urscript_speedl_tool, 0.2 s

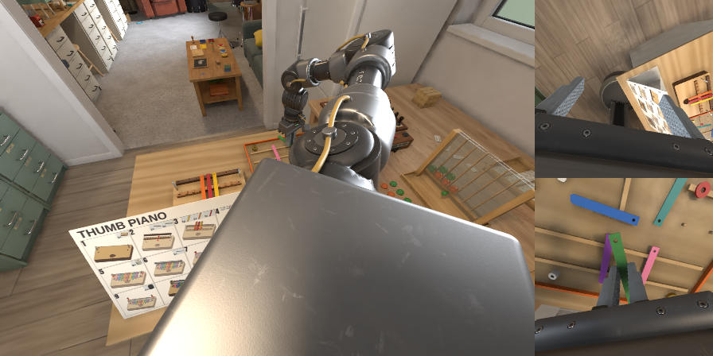R 98 600 669, 0 100 0, -73 0 -68, 13. L -568 220 59, 0 100 0, 41 0 91, 110. Head -66 52. Camera 1469, 0 79 62, 100 0 0

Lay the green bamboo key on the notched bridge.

speedl(in_tool([-0.030, 0.101, -0.021, 0.01, -0.01, -0.70]), a=5) # right
rq_move(255) # right
speedl(in_tool([0.000, 0.000, 0.000, 0.00, 0.00, 0.00]), a=5) # left
rq_move(0) # left
set_head([0.00, 0.00])
